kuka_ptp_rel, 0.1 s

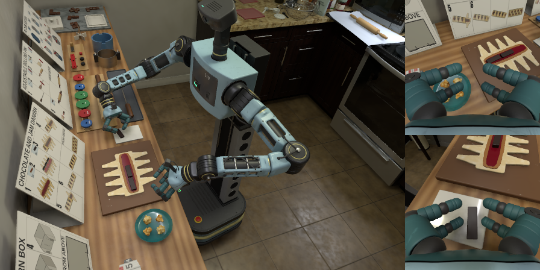R joints 27 41 -30 90 97 -81 15, 464 -131 37, -8 78 -62, 99 11 0, 29, tips 19 -22 109, 19 23 109, -19 22 109, -19 -23 109. L joints -45 77 39 124 92 -35 73, 490 299 157, 67 -47 -57, -57 -82 0, 28, tips 19 22 109, 19 -23 109, -19 -23 109, -19 23 109. Torso joints 712. Base. Camera 759 940 1076, -42 -59 -69, -86 51 8

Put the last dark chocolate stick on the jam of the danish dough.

R: GRIP(29.0)
L: GRIP(28.6)
